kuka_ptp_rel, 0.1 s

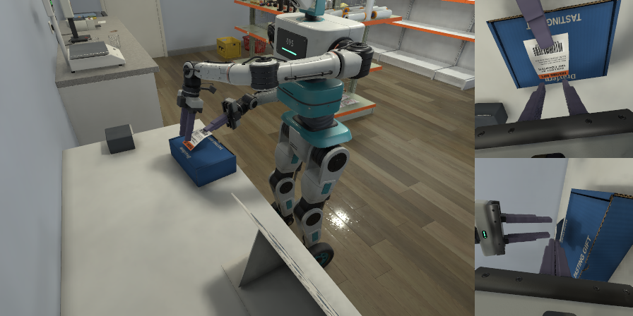R joints -20 8 -23 121 -8 -20 -80, 474 -63 920, 92 36 -17, -18 -3 -98, 0. L joints 88 -4 -99 60 78 -78 76, 570 -45 929, 25 5 -97, -17 99 0, 40. Torso joints 408. Base. Camera 761 954 1522, -31 -75 -58, -92 39 -1

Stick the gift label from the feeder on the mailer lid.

R: PTP_REL {A1 -0.13, A2 0.13, A3 0.08, A4 -0.10, A5 0.03, A6 0.27, A7 0.06}
L: PTP_REL {A1 -0.10, A2 0.06, A3 -0.04, A4 0.06, A5 -0.09, A6 0.08, A7 0.03}
L: GRIP(40.3)
